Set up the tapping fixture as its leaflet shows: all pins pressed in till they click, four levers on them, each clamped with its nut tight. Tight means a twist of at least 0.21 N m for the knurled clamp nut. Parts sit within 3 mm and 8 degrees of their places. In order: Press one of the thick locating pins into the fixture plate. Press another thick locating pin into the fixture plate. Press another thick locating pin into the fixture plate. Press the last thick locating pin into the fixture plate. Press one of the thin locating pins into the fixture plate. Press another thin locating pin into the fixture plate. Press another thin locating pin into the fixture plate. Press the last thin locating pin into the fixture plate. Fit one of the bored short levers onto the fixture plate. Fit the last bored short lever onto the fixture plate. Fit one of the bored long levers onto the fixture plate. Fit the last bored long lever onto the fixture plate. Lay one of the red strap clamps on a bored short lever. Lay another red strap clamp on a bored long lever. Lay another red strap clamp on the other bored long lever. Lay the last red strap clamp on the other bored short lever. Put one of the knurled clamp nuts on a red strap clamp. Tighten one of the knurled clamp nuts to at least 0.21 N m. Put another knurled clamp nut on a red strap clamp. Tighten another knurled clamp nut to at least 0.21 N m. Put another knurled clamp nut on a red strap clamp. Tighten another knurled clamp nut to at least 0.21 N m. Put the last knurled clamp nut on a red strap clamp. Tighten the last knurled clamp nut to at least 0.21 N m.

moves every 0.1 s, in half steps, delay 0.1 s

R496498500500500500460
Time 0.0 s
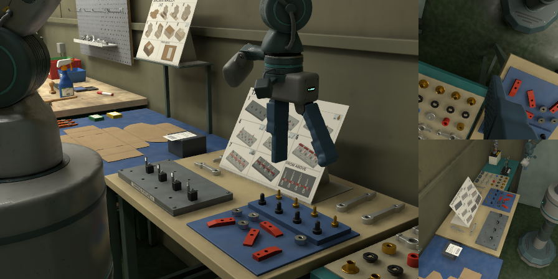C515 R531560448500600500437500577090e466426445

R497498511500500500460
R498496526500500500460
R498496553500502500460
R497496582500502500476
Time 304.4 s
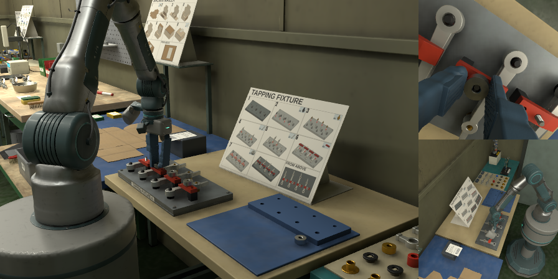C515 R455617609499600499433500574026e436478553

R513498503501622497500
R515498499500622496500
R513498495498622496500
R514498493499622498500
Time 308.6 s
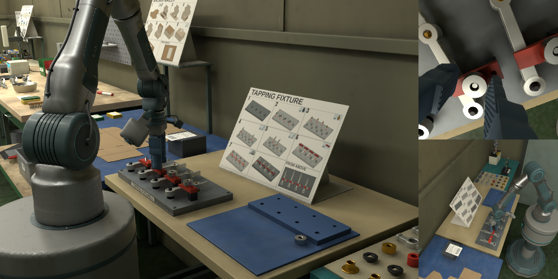C515 R457617603499600501496501400035e437476549

R507502501500428500500
hold
R501496497
hold
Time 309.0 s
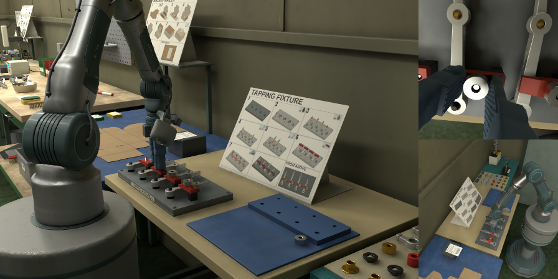C515 R458618604499600500538500407027e438477550

R501496497502500499500
hold
hold
R494496496500550500500
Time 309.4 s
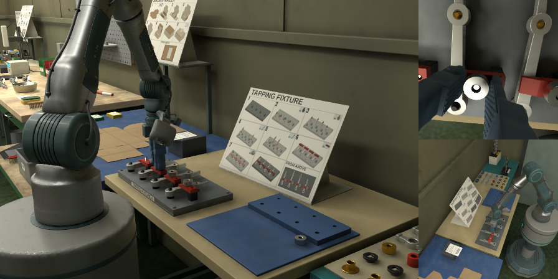C515 R458618604500600500538500408027e438477550

R489496497500598500500
R486496498500620500500
R487496500501618502500
R488496504501620502500
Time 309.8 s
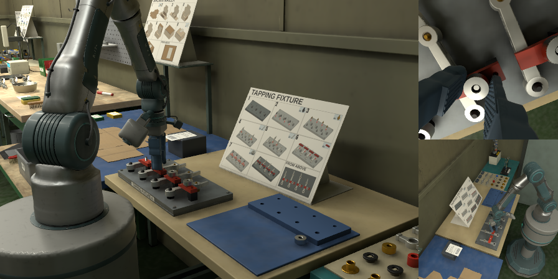C515 R456618604501600500472500404027e437477550

R489496505501620502500
R491496509503620501500
R494496510502618499500
R497496511502618499500
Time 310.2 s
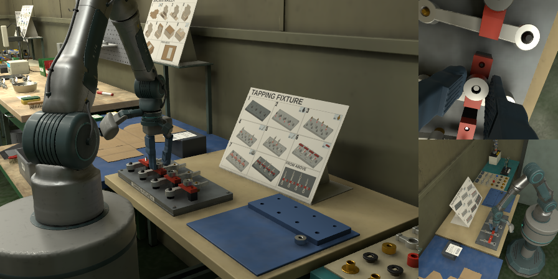C515 R454618606500600499408500460026e436477551

R499496512502620499500
R502496513504620498500
R505496511504620498500
R507496510502620499500
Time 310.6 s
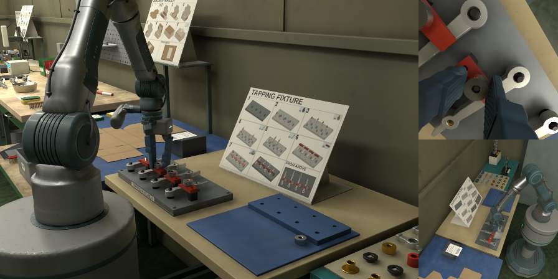C515 R454618608500600499410500544026e436478553

R511496508501620497500
R513496504501620497500
R515496503501620497500
R514496497499620498500
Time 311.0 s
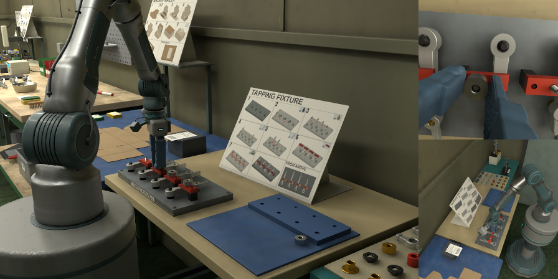C515 R456618610499600500476500597028e437479554

R515496494499620498500
R514496493499620498500
R510498488499614498500
R506498490499574498500
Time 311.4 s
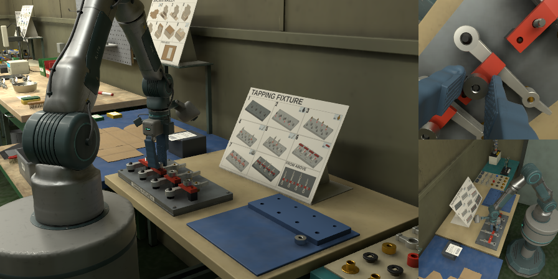C515 R459617610499600500558500581027e438479553

hold
R498498496497504499500
hold
hold
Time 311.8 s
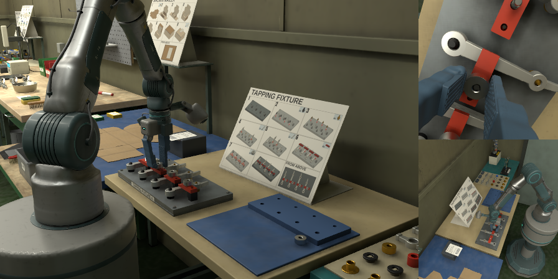C515 R460618609500600500575500567026e439479553

R501498493500548500500
R503498489500590500500
R503498487500572500500
R500496491498530501500
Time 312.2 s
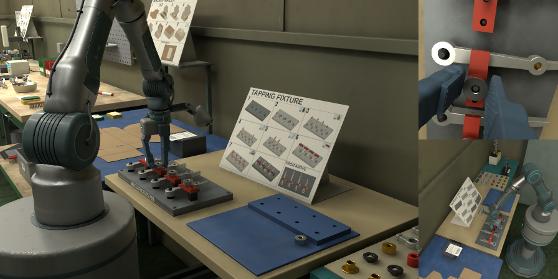C515 R460618608500600500594500534027e439479552

hold
R500496496
hold
hold
R500496491501546502500
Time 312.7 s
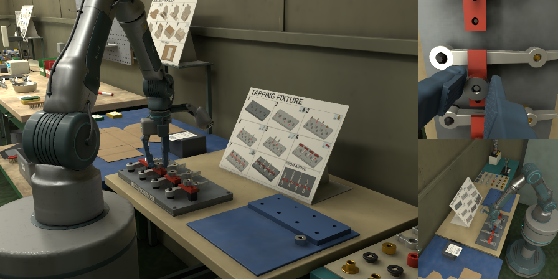C515 R460618608500600500596500528026e439479552

R500496487500588500500
R500496487500572500500
hold
R498496496499506503500
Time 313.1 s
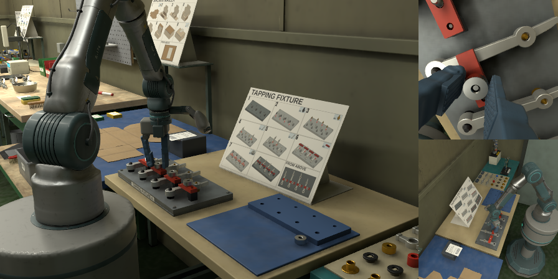C515 R461618607501600501599499488027e439478551

hold
hold
R499496498500500500510
R499496498500500500508
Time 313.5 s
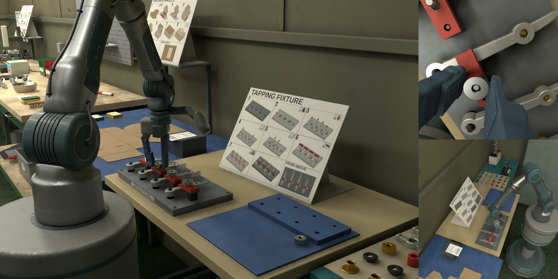C515 R461618607500600500599500485027e439478551

hold
hold
R498498496
hold
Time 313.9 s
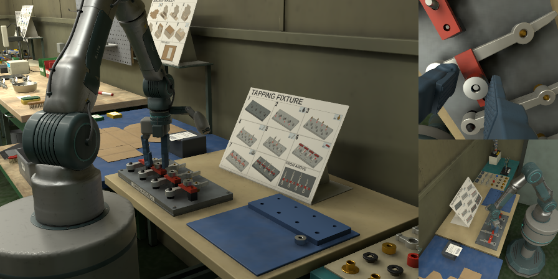C515 R461617607500600500599500485035e439478552

hold
R500482496
R502466495500498500505
R510456488500492500500
R521460476500484500500
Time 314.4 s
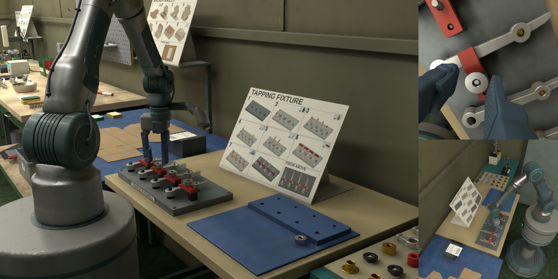C515 R461613606500600500599500486035e438477549

R540476455501472502500
R556492433501458502500
R569502420500448500500
R573502415501444497500
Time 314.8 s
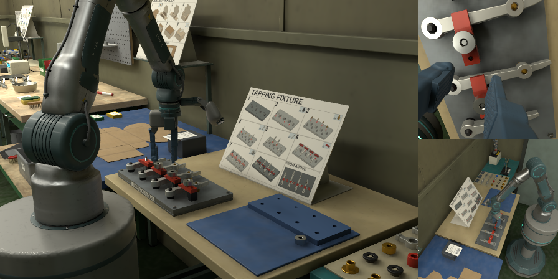C515 R470610596499600500599501510040e440473542

R573504411499442498500
R575504410499442498500
R578502411500442500500
R578502411499442498500
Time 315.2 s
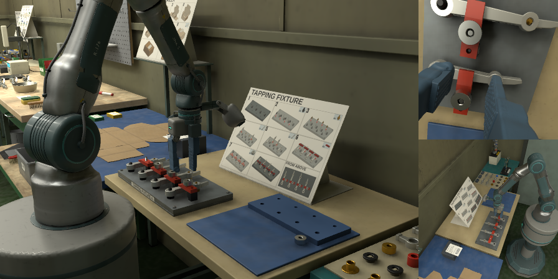C515 R486611578499600500587501550040e447472534

R576504412499442498500
R576506412499442498500
R576508412499444498500
R577510413499444498500
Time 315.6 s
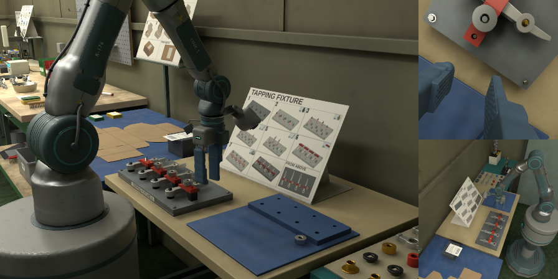C515 R502612560499600500558501581040e455472526

R577512413499442498500
R577514413499442498500
R577512413499442498500
R575512414499442498500
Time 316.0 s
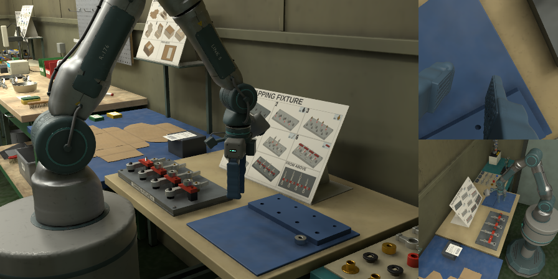C515 R518615542499600500520500598040e464474519

R575512414499442498500
R575512414499444498500
R575512414499444498500
R574512417499444498500
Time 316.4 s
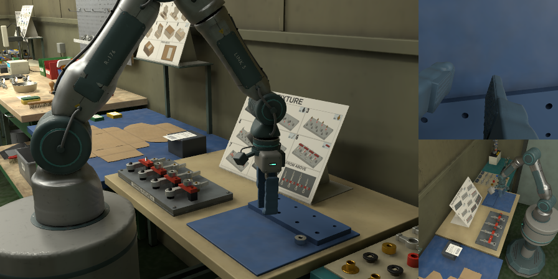C515 R534618524499600501479499598040e474479512

R562512428499452498500
R550510443497462499500
R533514463496476497500
R519516479499486498500
